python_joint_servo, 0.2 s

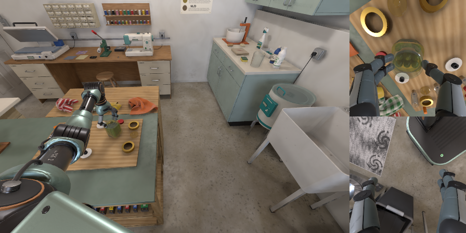R joints -40 8 86 6 -56 -50, 52 -300 639, -18 -4 -98, 61 78 -15, 126, tips 0 -75 146, 12 74 147, -12 74 147. L joints 44 41 43 29 -95 -30, 530 615 982, 0 0 -100, -100 2 0, 56, tips 0 37 145, 12 -36 146, -12 -36 146. Torso joints 822. Base. Camera 129 32 1588, 67 26 -69, 37 -93 0
right.servo_j([-0.706, 0.144, 1.505, 0.098, -0.978, -0.878])
right.gripper.move(0.126)
right.move_thumb(0.000, -0.075, 0.146)
right.move_index(0.012, 0.074, 0.147)
right.move_middle(-0.012, 0.074, 0.147)
left.servo_j([0.764, 0.721, 0.758, 0.499, -1.651, -0.526])
left.gripper.move(0.056)
left.move_thumb(0.000, 0.037, 0.145)
left.move_index(0.012, -0.036, 0.146)
left.move_middle(-0.012, -0.036, 0.146)
torso.move(0.822)
base.move(0.000, 0.000, 0.000)

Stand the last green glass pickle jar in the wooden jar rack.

right.servo_j([-0.709, 0.146, 1.504, 0.101, -0.973, -0.878])
left.servo_j([0.634, 0.783, 1.018, 0.620, -1.772, -0.412])
left.gripper.move(0.042)
left.move_thumb(0.000, 0.003, 0.134)
left.move_index(0.012, -0.009, 0.139)
left.move_middle(-0.012, -0.008, 0.139)
